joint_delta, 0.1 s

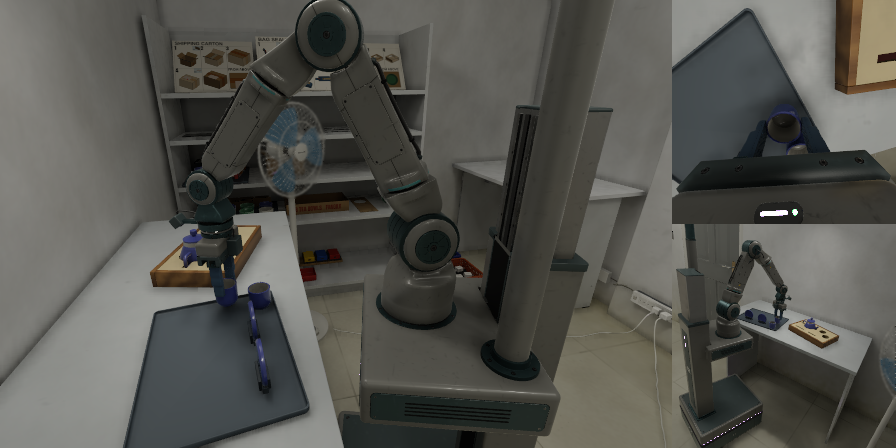R joints -13 21 -15 121 9 39 -8, 473 -3 850, 0 0 -100, -1 -100 0, 49. Torso joints 431. Base. Camera 164 627 1244, 9 -93 -36, -100 -9 -1

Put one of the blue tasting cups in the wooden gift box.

R537483491462495553462490 B500500500
